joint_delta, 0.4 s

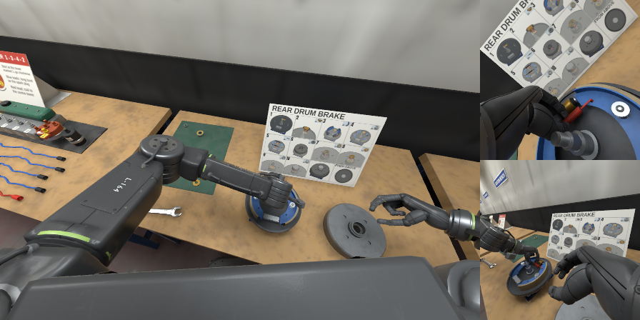R joints 82 131 -112 123 149 -49 -35, 232 -372 221, -5 76 -64, 100 7 0, 19, tips 12 23 104, 20 55 105, 6 55 105, -8 33 56, -18 33 50. L joints 71 -3 -109 100 31 -81 97, 380 -144 80, 0 3 -100, -95 31 1, 5, tips 13 -29 104, 20 -47 105, 5 -46 104, -9 -36 47, -18 -35 42. Torso joints 783. Base. Head -3 54. Camera 123 -6 644, 58 -3 -81, -5 -100 0

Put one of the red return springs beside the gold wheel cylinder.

R500501501500500499500501t500499500i500500500r500500500l500500500 L510498498507512498506506t500503500i500496500m500496499r500500500l500500500 B500500500
